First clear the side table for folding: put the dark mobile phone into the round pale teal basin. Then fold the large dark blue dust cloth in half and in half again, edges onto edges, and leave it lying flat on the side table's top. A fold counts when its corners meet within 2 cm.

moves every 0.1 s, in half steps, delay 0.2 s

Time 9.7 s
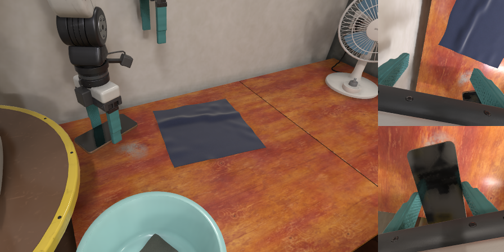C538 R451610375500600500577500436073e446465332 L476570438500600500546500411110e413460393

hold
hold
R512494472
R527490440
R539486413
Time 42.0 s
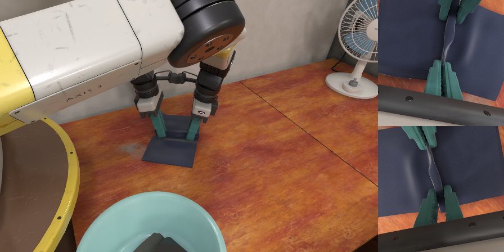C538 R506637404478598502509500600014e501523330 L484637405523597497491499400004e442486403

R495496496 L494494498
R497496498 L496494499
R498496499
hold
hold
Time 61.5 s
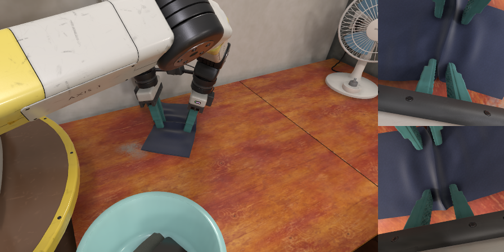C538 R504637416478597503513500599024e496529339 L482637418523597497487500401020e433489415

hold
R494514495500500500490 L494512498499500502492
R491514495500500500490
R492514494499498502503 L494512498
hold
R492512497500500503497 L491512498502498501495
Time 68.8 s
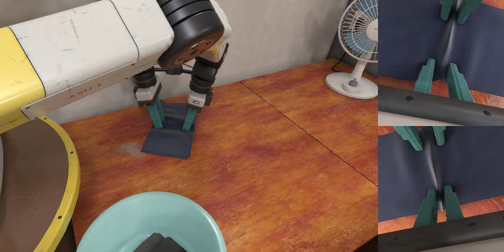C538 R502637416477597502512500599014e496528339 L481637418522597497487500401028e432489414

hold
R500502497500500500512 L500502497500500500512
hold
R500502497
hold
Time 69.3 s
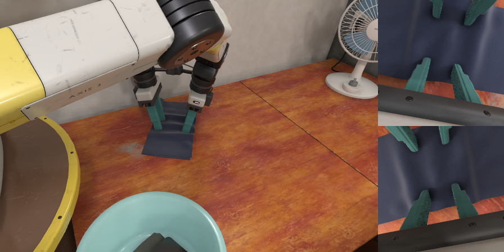C538 R503637416477597502512500599040e496528339 L481637418522597497487500401039e432489414

R500502497500500500507 L501502498500500500508
hold
R501502498
hold
L501502498
R500502497 L502502497
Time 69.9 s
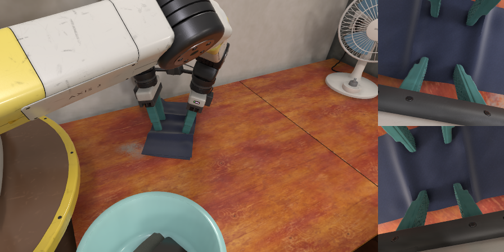C538 R503637415477597502512500599046e496529339 L481637418522598497487500401047e432489415

hold
R501502496 L502502497
R502496497500500500514 L502494497500500497513
R502482497 L502482497
R500472497501500498540 L501472498500500500540
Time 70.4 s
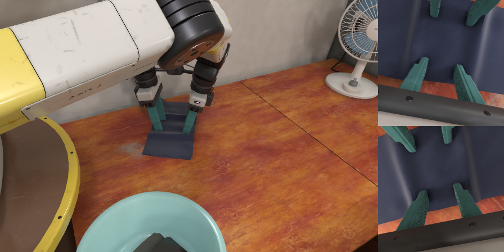C538 R503636415477597502512500599047e496529339 L481637418522598497487500401047e433489414

R500468497 L500468497
R500476497500500500500 L500476497
R500488497
L500496497
hold
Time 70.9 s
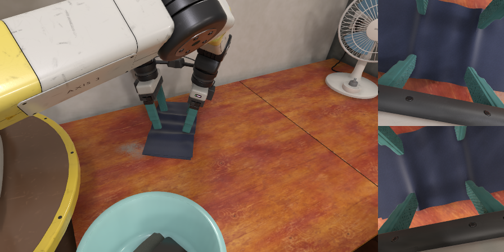C538 R504631415478597503513500599087e496525338 L482631418522597497487500401087e429485414

hold
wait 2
R497498500500500500461 L497500500500500500461
R496500502
R497508500 L497508500
R498518499 L497518498
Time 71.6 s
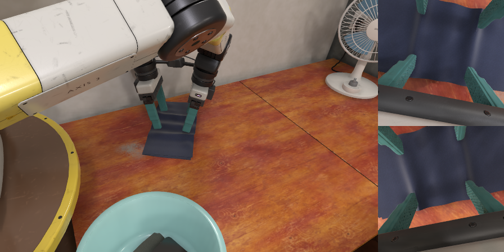C538 R504631416478597502512500599086e496525338 L482631418522597497487500401087e428485414

R500520497 L500522497
R498518496 L500520497
R498512499 L500512497
R498508499500500500512 L498506499501498498512
L498502499
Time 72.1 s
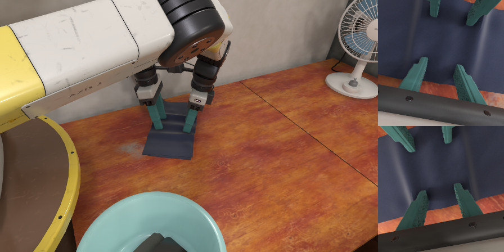C538 R503636416477597502512501599048e496528339 L481636418522597497487500401048e431488415

L500500497500500500500
hold
hold
hold
hold
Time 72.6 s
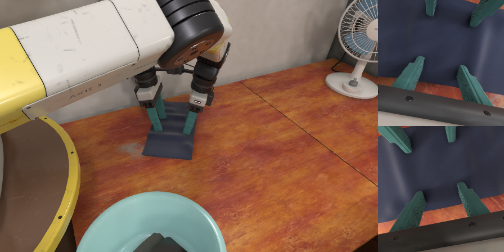C538 R503636416477597502512501599060e496529339 L482636418523597497488500401060e432489415

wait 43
R498500499500500500513 L498498499500500500512
hold
hold
hold
R500498497503500500512 L500498497500500500512
hold
R500498497500500500512 L500500497500500500512
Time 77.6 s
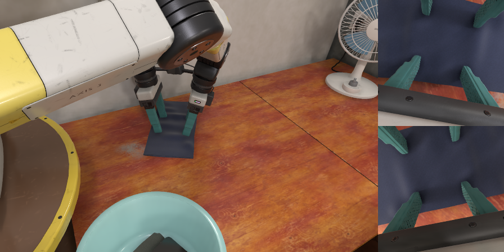C538 R503636416477597502512500599082e496529339 L481636418523597497488500401082e432489415

hold
R498500499500500500508 L498498499502500501508
hold
hold
hold
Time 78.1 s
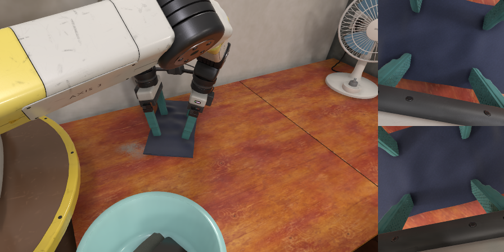C538 R503636416477597503512500599104e496528339 L481636418522598497488500401104e432489415

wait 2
R500498497500500500490 L500498497501500498494
R500494497500500500490 L500494497
R497490498500500500490 L500490497500500500490
R497490498 L498490499500500500483
L498494499
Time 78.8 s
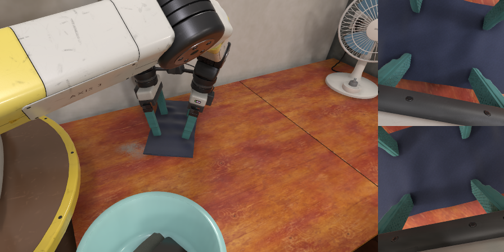C538 R503636416477597503512500599104e496528339 L482636418522597498488500401104e432488414

R501496498500500500493
hold
hold
hold
hold
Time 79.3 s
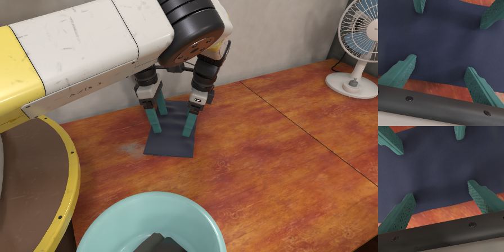C538 R504635416477597502512500599094e496528339 L482635419523597497488500401087e431487414

hold
hold
R498498506500494500500 L499498502500494500500
R498498512500488500500 L499498504500488500500
R498500509 L499500502
R500504500 L498504499500496500500
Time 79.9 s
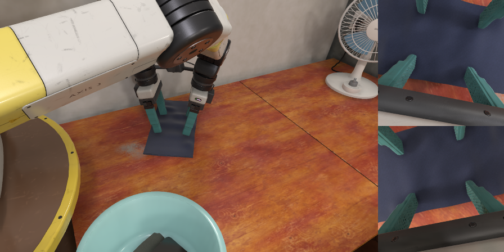C538 R503635417477597501509501600087e496528340 L481635419522597498491500400087e432487414

R500508497501498498500 L498508499
R500512497 L500510497
R500512497 L500512497
R498512496 L500512497
R498514496
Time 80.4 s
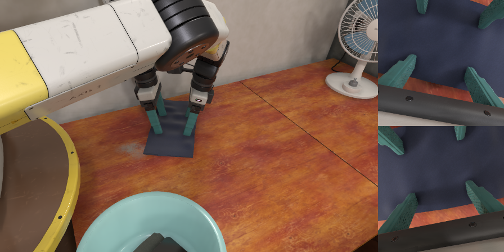C538 R503637418478597501506500600087e495531341 L481637419523597499494500400087e433488413

hold
hold
R498514496499500502490 L498512499500500500490
R497514498
hold
R497514495500500500492
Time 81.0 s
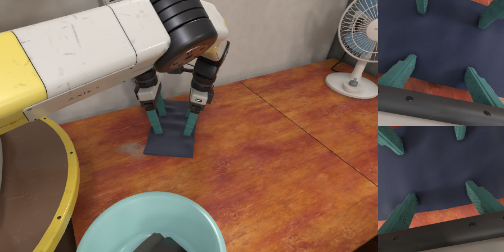C538 R503637418477597501506500600087e495531342 L481637419522597499494500400087e434489413

L497512498500500500497
R497514495500500500503
hold
hold
R497514495499500502490 L497512498500500500490
R497514495499500502490
